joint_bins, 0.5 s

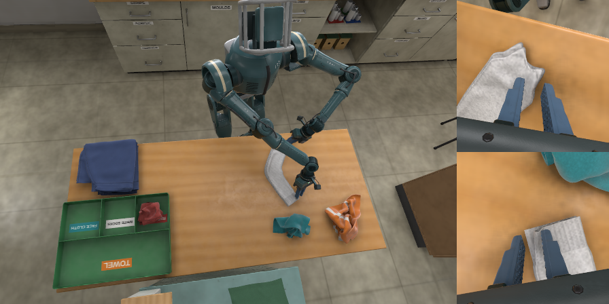R joints 71 -20 -96 15 -128 66 -137, 651 -13 30, 43 -30 -85, 2 -94 34, 22. L joints 79 46 -109 108 -84 51 33, 368 113 29, -15 -39 -91, 34 84 -42, 22. Torso joints 413. Base. Camera 689 -583 1323, -30 25 -92, 48 88 8

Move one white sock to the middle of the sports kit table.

146 174 147 217 148 158 151 51 156 120 124 143 107 159 168 51 128 128 128 128
